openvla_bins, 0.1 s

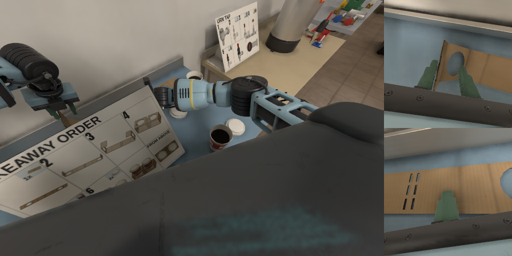R -241 -134 671, -60 -7 80, 62 -67 41, 0. L -472 -54 476, -39 48 79, 70 -40 59, 40. Base. Head -19 59. Camera 523, 0 -52 -86

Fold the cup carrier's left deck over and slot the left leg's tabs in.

128 128 128 128 128 128 0 129 122 121 128 128 128 93 128 128 128 128 128
